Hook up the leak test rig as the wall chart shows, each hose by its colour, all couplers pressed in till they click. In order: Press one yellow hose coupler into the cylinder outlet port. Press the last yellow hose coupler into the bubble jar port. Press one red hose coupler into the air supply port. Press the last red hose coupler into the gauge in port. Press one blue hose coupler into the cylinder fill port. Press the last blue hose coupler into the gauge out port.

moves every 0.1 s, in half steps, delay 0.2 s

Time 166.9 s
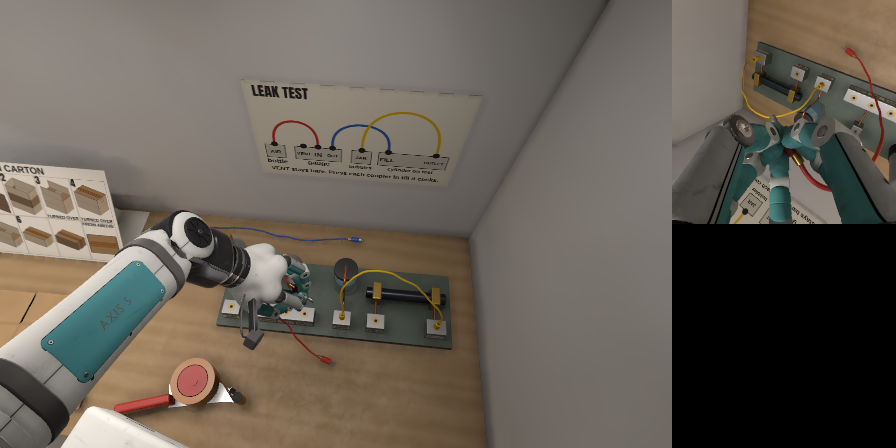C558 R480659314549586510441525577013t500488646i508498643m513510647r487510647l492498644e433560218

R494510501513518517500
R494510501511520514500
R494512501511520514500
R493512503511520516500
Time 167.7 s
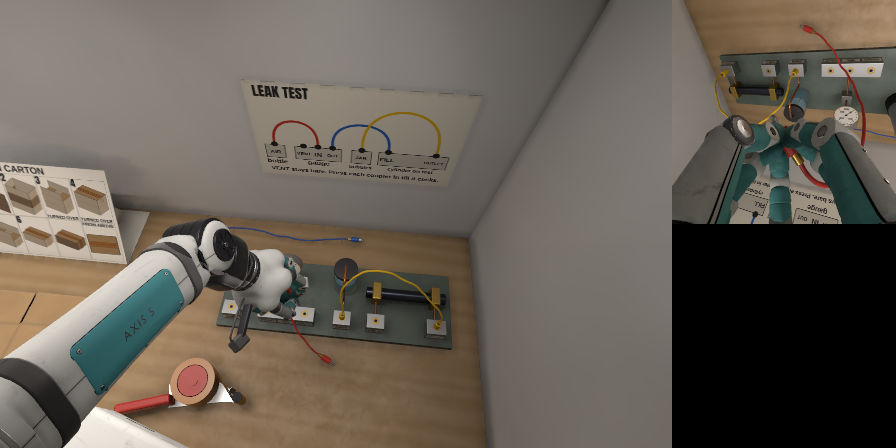C558 R477664316534593514462500592013t500488646i508498643m513510647r487510647l492498644e433560219

R493512503509520516500
R493510503509520516500
R491510502509520516500
R491510502509520514500
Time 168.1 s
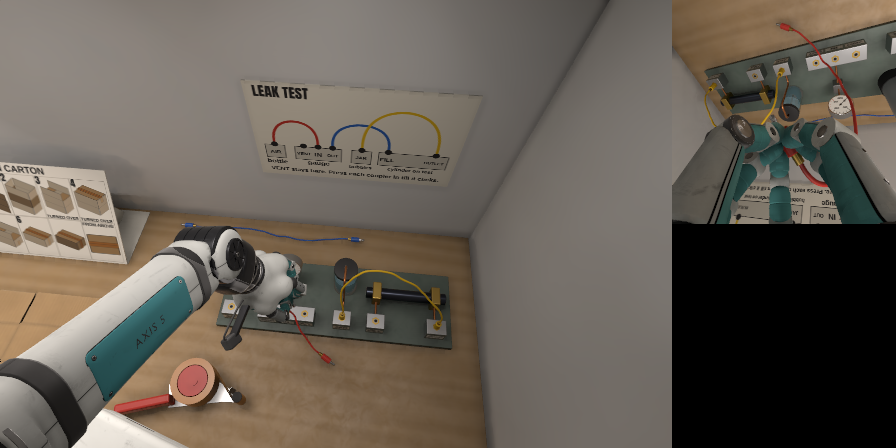C558 R475667317525595517477489597013t500488646i508498643m513510647r487510647l492498644e433560220

R496506501504512509500
hold
hold
hold
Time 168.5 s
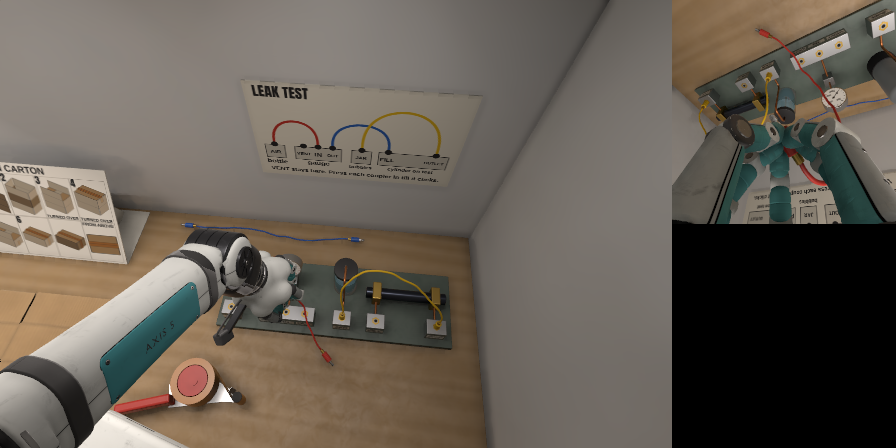C558 R473669318519596519491482598013t500488646i508498643m513510647r488510647l492498644e433560221

hold
hold
hold
hold
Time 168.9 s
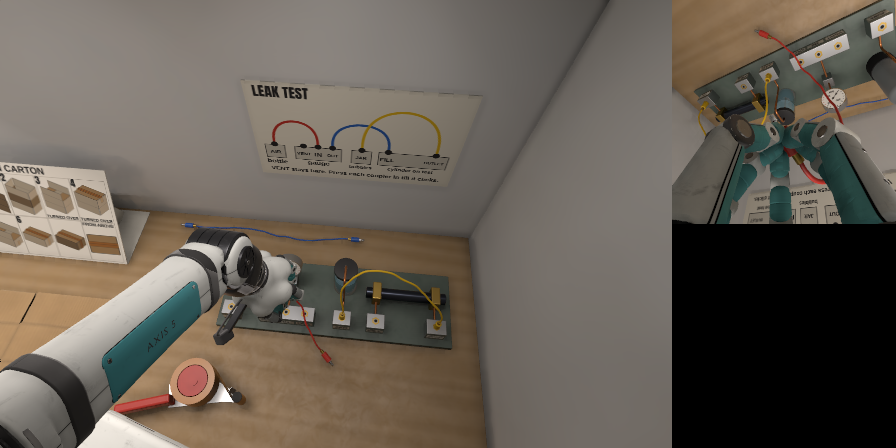C558 R473669318518596519491482598013t500488646i508498643m513510647r488510647l492498644e433560221

R505496497500504502500
R507494497499510504500
R509494496497514506500
R511492494496518507500
